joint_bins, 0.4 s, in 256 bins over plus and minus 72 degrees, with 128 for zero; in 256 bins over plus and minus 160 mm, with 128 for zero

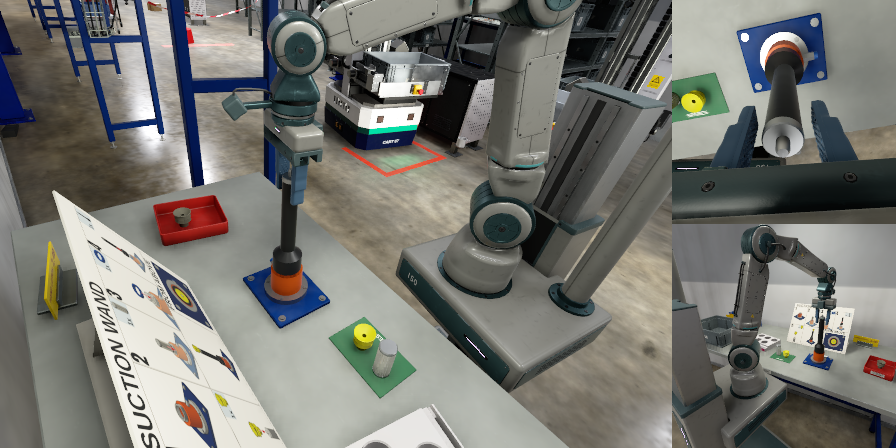R joints 47 8 31 105 -4 68 162, 459 -134 248, 0 0 -100, 6 -100 0, 44. Torso joints 446. Base. Camera 674 352 569, -44 -68 -59, -87 47 11

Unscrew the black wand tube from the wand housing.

127 128 127 128 128 128 135 102 128 128 128 128
